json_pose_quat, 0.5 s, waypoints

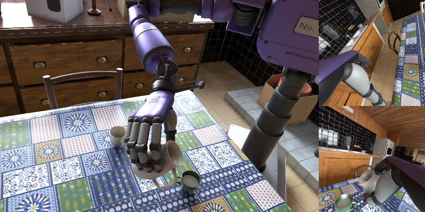R 793 -436 897, 51 40 -77, 86 -22 46, 86, tips 27 24 218, 37 132 220, 7 141 219, -22 142 213, -48 136 191. L 780 -8 1053, 0 0 -100, -100 0 0, 168, tips 26 18 216, 37 -182 218, 7 -183 219, -22 -184 213, -49 -181 180. Camera 1336 -330 1546, -76 -21 -61, -36 93 13
{"right": {"position": [0.793, -0.436, 0.897], "rotation": [0.023, 0.701, 0.626, 0.342], "gripper": 0.086, "thumb": [0.027, 0.024, 0.218], "index": [0.037, 0.132, 0.220], "middle": [0.007, 0.141, 0.219], "ring": [-0.022, 0.142, 0.213], "little": [-0.048, 0.136, 0.191]}, "left": {"position": [0.780, -0.008, 1.053], "rotation": [0.001, 0.707, -0.707, -0.001], "gripper": 0.168, "thumb": [0.026, 0.018, 0.216], "index": [0.037, -0.182, 0.218], "middle": [0.007, -0.183, 0.219], "ring": [-0.022, -0.184, 0.213], "little": [-0.049, -0.181, 0.180]}}

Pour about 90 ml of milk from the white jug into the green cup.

{"right": {"position": [0.814, -0.489, 0.911], "rotation": [-0.053, 0.722, 0.564, 0.396], "gripper": 0.072, "thumb": [0.027, 0.057, 0.213], "index": [0.036, 0.119, 0.218], "middle": [0.007, 0.129, 0.215], "ring": [-0.021, 0.138, 0.213], "little": [-0.048, 0.135, 0.191]}, "left": {"rotation": [0.000, 0.707, -0.707, 0.000]}}
